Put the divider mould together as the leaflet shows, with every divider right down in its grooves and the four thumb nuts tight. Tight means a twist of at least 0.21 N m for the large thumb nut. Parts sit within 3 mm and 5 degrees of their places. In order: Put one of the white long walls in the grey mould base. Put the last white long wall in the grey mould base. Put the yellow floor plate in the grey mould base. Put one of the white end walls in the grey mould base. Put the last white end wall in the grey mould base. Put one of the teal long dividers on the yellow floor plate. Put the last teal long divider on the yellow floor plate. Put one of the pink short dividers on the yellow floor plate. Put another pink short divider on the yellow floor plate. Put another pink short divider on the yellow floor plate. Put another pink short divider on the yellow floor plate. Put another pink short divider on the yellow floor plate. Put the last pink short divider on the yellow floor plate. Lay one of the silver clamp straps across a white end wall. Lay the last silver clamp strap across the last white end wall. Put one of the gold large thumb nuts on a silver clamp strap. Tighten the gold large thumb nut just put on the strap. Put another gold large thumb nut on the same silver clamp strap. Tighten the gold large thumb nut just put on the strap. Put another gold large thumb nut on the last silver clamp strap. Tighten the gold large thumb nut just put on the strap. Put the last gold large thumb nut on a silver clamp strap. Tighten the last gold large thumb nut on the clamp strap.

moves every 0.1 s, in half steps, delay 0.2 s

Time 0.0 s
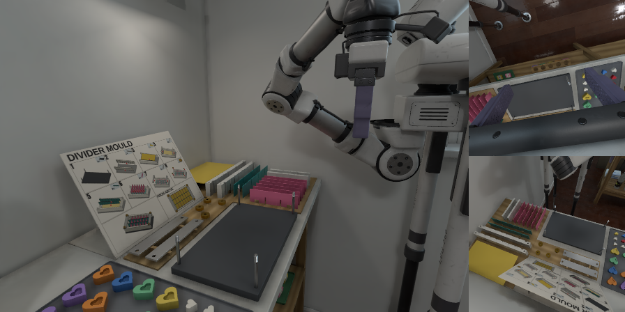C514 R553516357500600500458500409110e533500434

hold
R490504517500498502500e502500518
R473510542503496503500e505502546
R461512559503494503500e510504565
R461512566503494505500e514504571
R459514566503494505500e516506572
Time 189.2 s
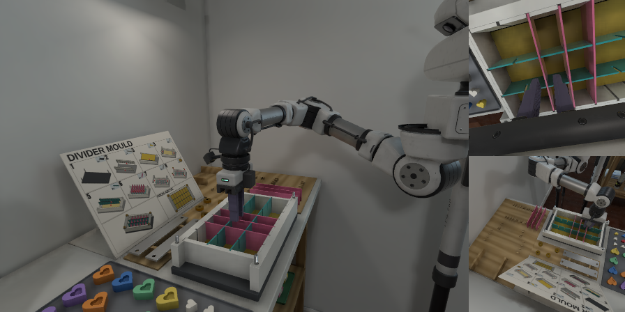C514 R501572399500600501542500591020e563516464

R541502582
R539500583
R537498583500500500500
R540498585
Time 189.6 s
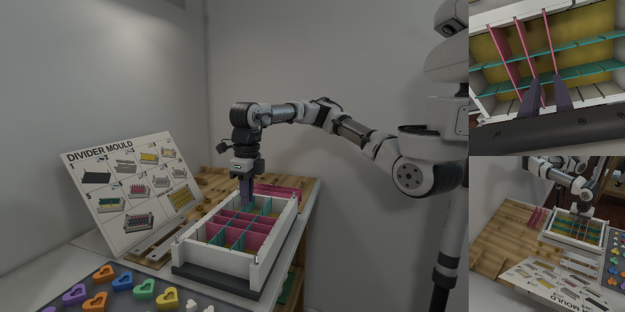C514 R509571415500600500542500591020e578518473

R542500586
R540500587
R538498585
R538498585
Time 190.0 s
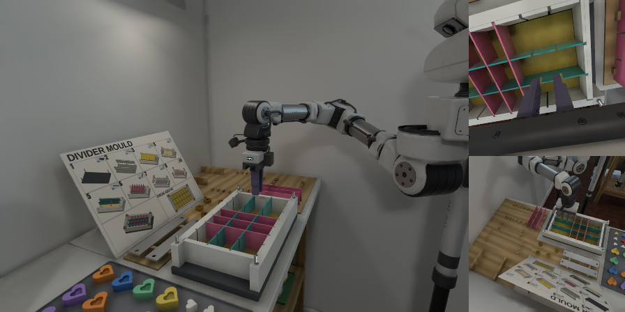C514 R517571433499600500542500591020e594521480

R542500586
R545500588
R544498586e570522507
R541500582
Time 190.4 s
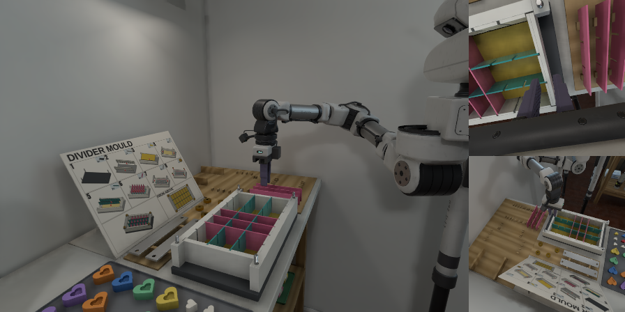C514 R526571451499600500542500591020e610524482

R539502581
R541500582
R539500581
R534510568
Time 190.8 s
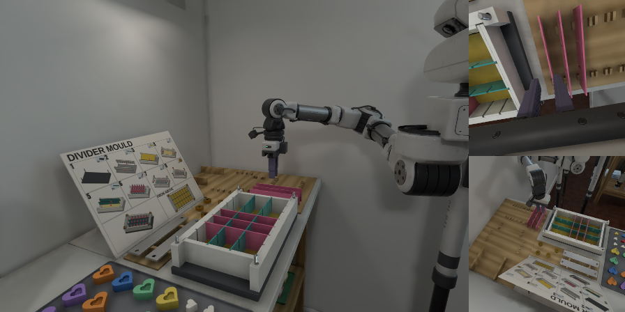C514 R534571468499600500542500591020e622527483

R523522552
R515534535
R507540521
R502538508
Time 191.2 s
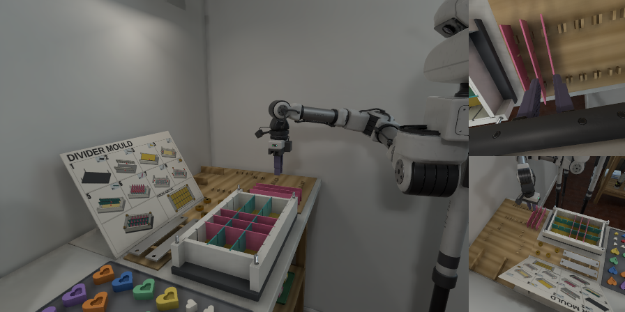C514 R539575479500600500542500591020e629531482

R499534502
R498526500
R498520499
hold
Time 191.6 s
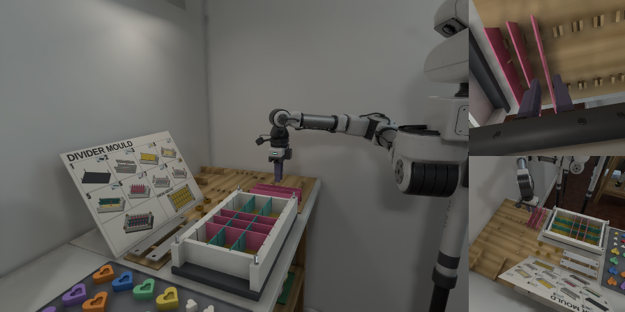C514 R539582480500600500542500591020e629534483

hold
hold
R502510501
R502522501500500500503
R500532502
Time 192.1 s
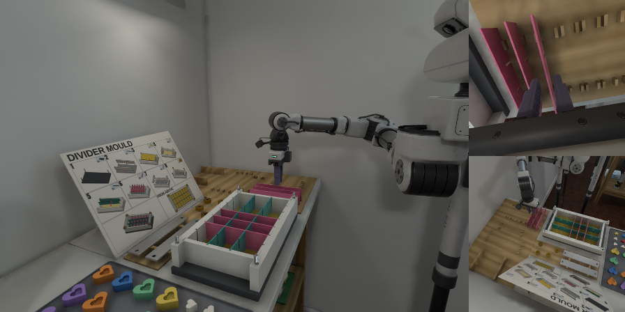C514 R539583480500600501542500591020e629535483

R498536500
R498534499
R498528499500500500495
R500522498
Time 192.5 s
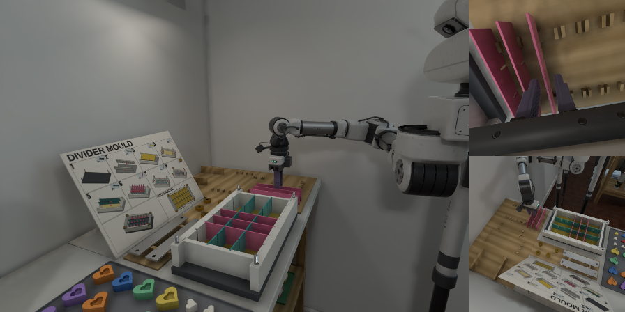C514 R539590480500600500542500591023e630538483

R500516500
R500508500500500500505
hold
R500500500
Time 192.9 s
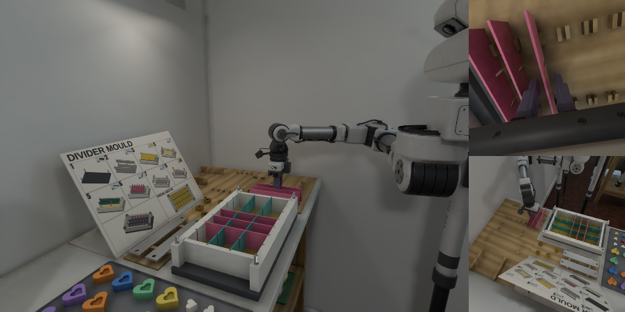C514 R539594480500600500542500591018e629540483

R500500500500500500482
hold
hold
hold
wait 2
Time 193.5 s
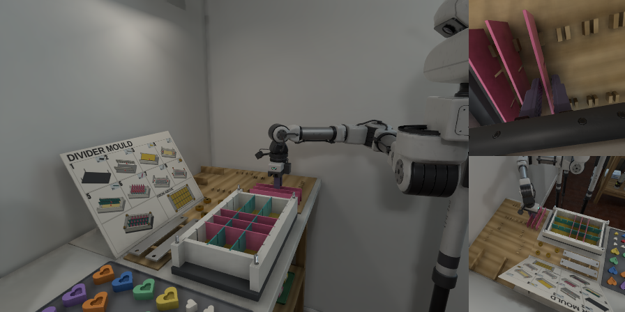C514 R539594480500600500542500591003e629540483

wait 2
R500488500
R502474500
R502460500
R502452500
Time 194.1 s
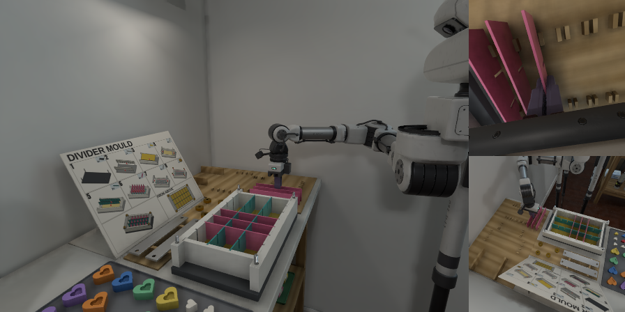C514 R539592480500600500542500591002e630539483

R502444500
R500442500e498478499
R500440502
R500442502
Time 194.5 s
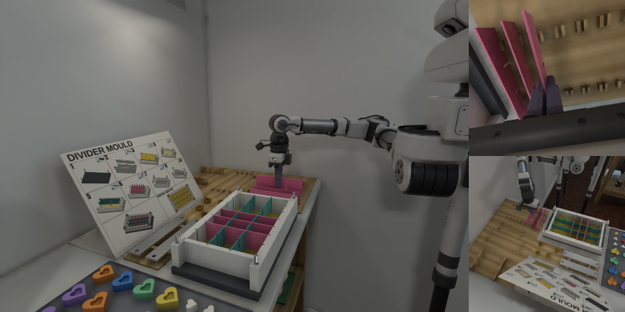C514 R540582480500600500542500591002e629534483

R497448497e496456491
R490458484e493444487
R481472464
R473486443
